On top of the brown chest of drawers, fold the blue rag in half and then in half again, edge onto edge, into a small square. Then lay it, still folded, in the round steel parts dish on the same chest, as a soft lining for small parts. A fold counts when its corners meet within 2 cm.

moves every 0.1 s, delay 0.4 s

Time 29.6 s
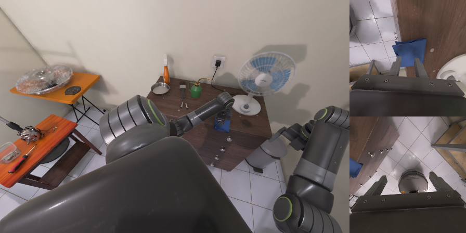C550 R615624304500600500547500412110e575594248 L574654368526595515546474585034e496624331

L491498494511508491503
L492499495512508491500
L493500495512508491503
L492500494512507491500
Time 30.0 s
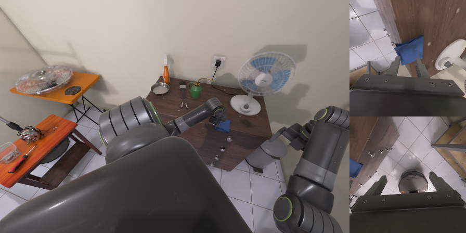C550 R615624304500600500547500412110e575594248 L570652365544587524552454572040e481628326

L492501494513507491500
L493502495514507491500
L493503495514506491505
L492505495513506491500
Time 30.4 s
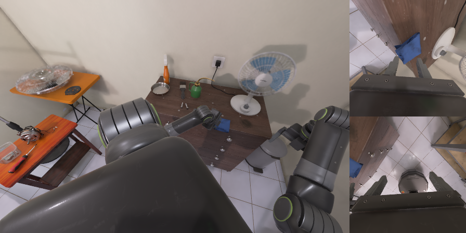C550 R615624304500600500547500412110e575594248 L566652364559574532552435555046e468630320

L493504495512506492500
L495502497508503495500
hold
L500499499
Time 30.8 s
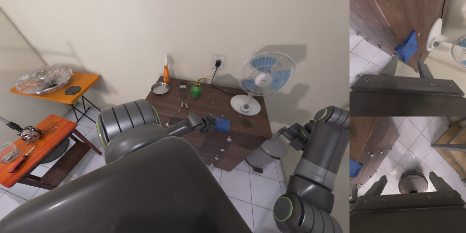C550 R616624304500600500547500412110e575594248 L563653362572558539546419535051e458631310

hold
hold
hold
L503516500500500500517
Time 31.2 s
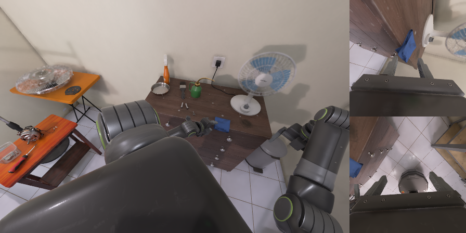C550 R616624305500600500547500412110e576594248 L561654361578547541541412522051e453631306

L507532503500500500524
L514528506
L519517509
L521507510
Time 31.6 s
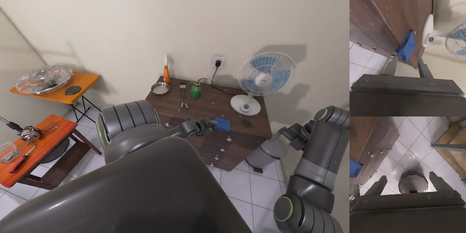C550 R616624305500600500547500412110e576594248 L562655361578547541541412522051e453631306

L519500510500500501472
L508495504
L497493498
hold
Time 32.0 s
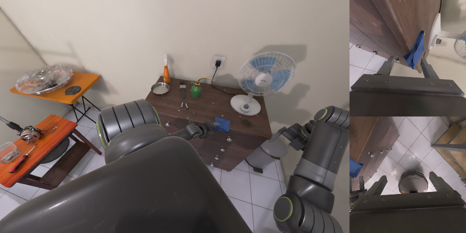C550 R616624305500600500547500412110e575594248 L570666365578547541541412523075e463634306

L498497498
hold
L500499499500500500460
L500499499500500499460
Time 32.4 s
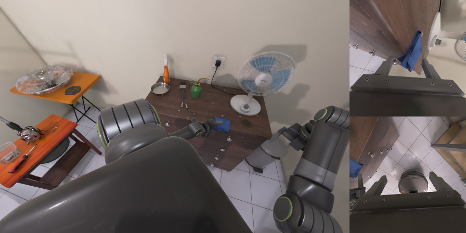C550 R615624304500600500547500412110e575594248 L571665366578548541542412523067e465634307

hold
L499499499501500500500
hold
hold
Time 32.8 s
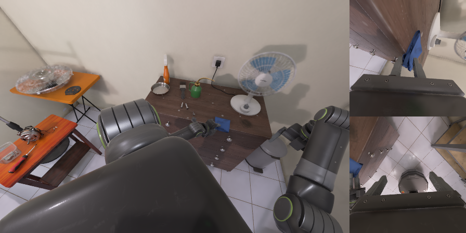C550 R615624304500600500547500412110e575594248 L571665366578548541542412523020e464634307

hold
hold
hold
L502483500498497501500
L504466501496493503500
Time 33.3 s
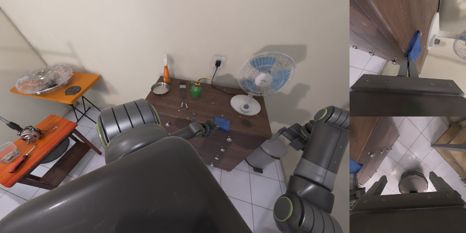C550 R616624305500600500547500412110e575594248 L571665366578547542541412522003e464634307

L505457502496491503500
L506456502496489503500
L507453503495486503500
L505451505494484503500
L496456511494484504500
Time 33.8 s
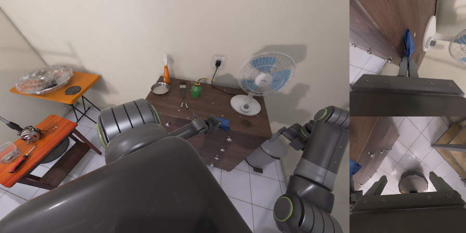C550 R616624304500600500547500412110e575594248 L572655367574551545542414529003e466633309

L486464519494484504500
L474478527496486502500
L465490533497489502500
L461496534498491502500
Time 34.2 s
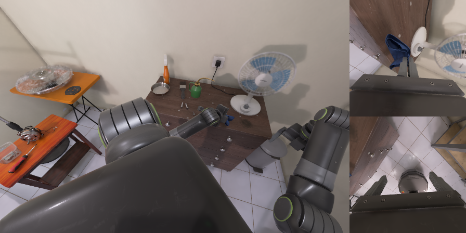C550 R615624305500600500547500412110e575594248 L574635369560558555538419544003e477633314

L461497534498491501500
L461498533498491501500
L461498532498492502500
L460498532499491502500
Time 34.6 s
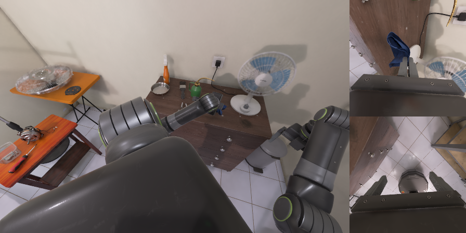C550 R615624304500600500547500412110e575594248 L562627382546564561531423556003e474625330

L459498532499491501500
L459498530499492501500
L458498529499491501500
L458498529499491501500
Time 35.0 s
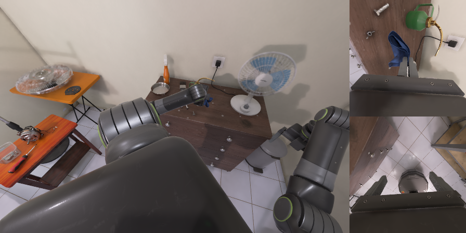C550 R616624304500600500547500412110e575594248 L545627398536567565525426562003e457611345

L458498529499492501500
L457498528499491501500
L456498527500491501500
L457498527500491501500
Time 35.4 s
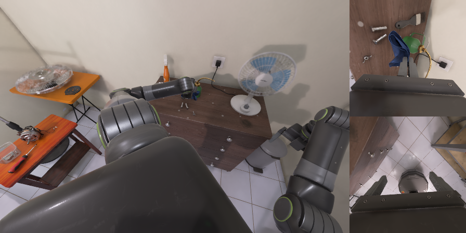C550 R616624304500600500547500412110e576594248 L527626412526569568517427567003e443593353

L457498528500491501500
L458498529500490501500
L459498531500489501500
L460498532501487502500
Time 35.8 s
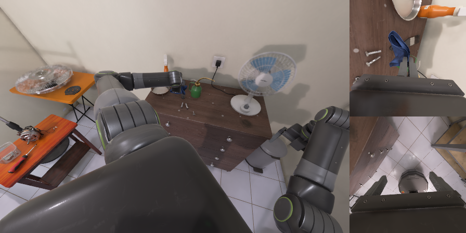C550 R616624304500600500547500412110e576594248 L508626425516570570509428569003e434574356

L462498534502486502500
L465498536502485502500
L468498537502483502500
L472498537503482502500
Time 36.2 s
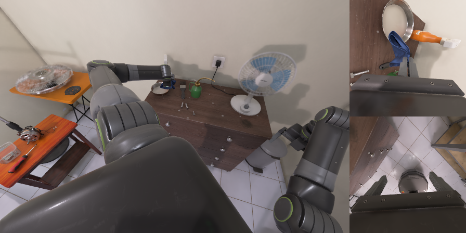C550 R616624304500600500547500412110e576594248 L487626442501570571497429570003e432565358

L476499536504483502500
L479499532503484502500
L482498529503485501500
L487498520502489501500
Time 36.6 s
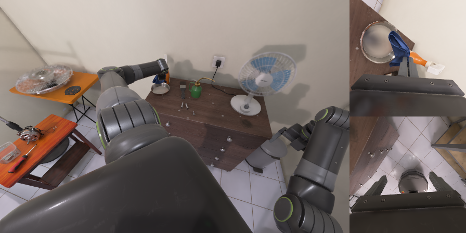C550 R616624304500600500547500412110e576594248 L474626457484568571484427566003e438572359

L495499507
L500498499501499501500
hold
L500498497
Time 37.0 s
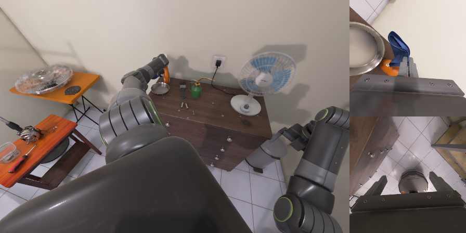C550 R616624304500600500547500412110e576594247 L465626472466565568470424558003e457580364

hold
hold
hold
hold
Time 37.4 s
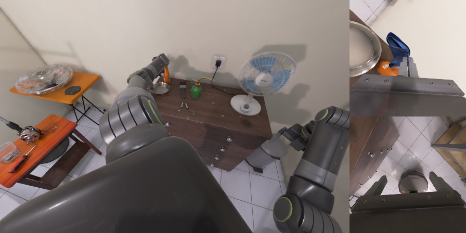C550 R616624304500600500547500412110e576594248 L464626474464564567469423557003e463580366

hold
hold
hold
hold
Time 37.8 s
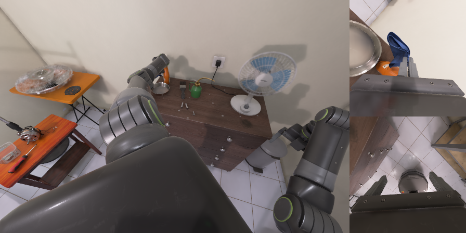C550 R616624304500600500547500412110e576594248 L464626474464564567470424557003e463580366

hold
hold
hold
hold
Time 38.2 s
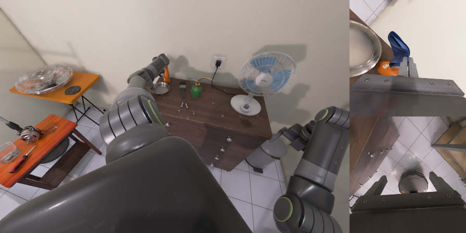C550 R616624304500600500547500412110e576594248 L464626474464564567470424557003e463580366

hold
L502511494499500499500
L506522489497500498500
L510520482493500496500
L512513475490500494500
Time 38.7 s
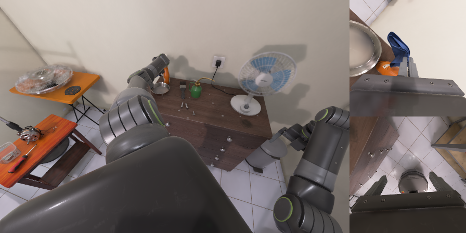C550 R616624304500600500547500412110e576594248 L464626474464564567470424557003e463580366

L512510473490500494500
L511512473491500495500
L511514476493500496500
L510516479494500497500
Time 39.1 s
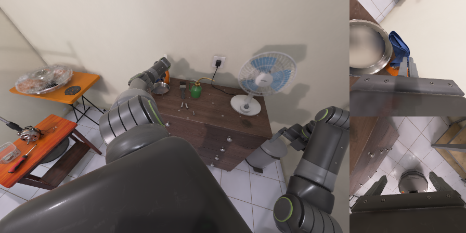C550 R616624304500600500547500412110e575594247 L468634468467571562466430562003e464583365

L509518481494500497500
L508519483495500497500
L506520485495500497500
L505521487495500497500
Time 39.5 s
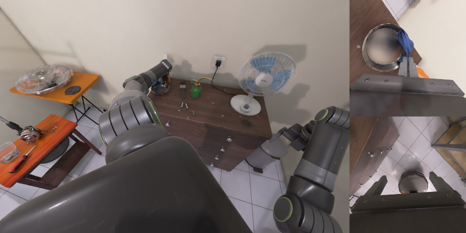C550 R616624304500600500547500412110e576594248 L473641458472580553462440571003e458585363

L504520490495500497500
L503518492495500497500
L502510495
L500502497
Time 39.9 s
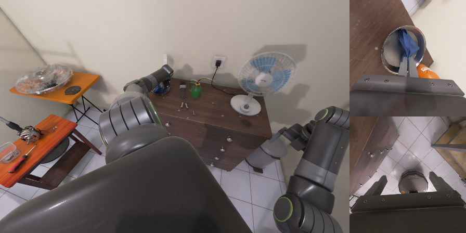C550 R616624304500600500547500412110e576594248 L476650452476585546460448575003e458588361

hold
hold
L499498498500500500519
hold
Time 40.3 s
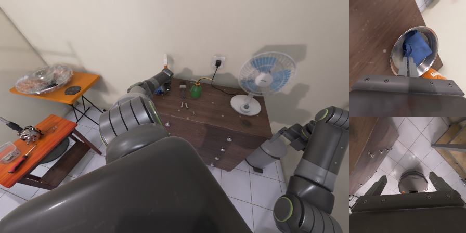C550 R616624304500600500547500412110e576594248 L478657450478588541458453578003e461591360

hold
hold
hold
hold
L500496497
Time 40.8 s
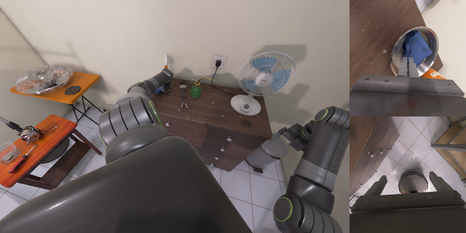C550 R616624304500600500547500412110e576594248 L477657450478588541458453578003e461591360

L502485494
L504474490500500500510
L506467486
L508464482500500500528
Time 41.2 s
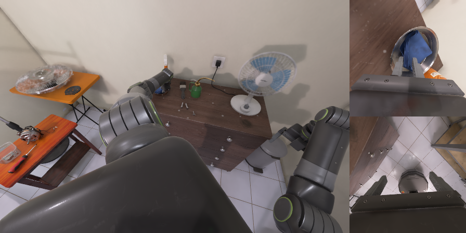C550 R616624304500600500547500412110e576594248 L477657450478588541458453578022e461591360

L510460479
L510461478
L506475486
L501490494
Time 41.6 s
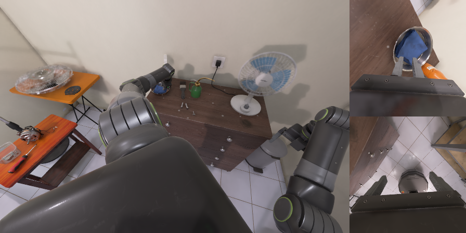C550 R616624304500600500547500412110e576594248 L480646445478588541458453578022e454587360

hold
hold
L500499499
hold
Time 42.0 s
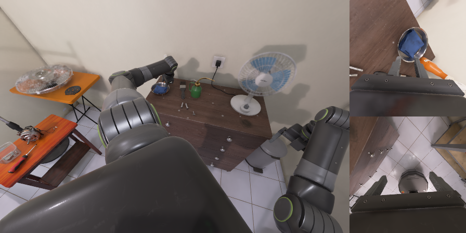C550 R616624304500600500547500412110e576594248 L483633439478588541459453578049e446578362

L499498498
hold
hold
L496508502497507499487
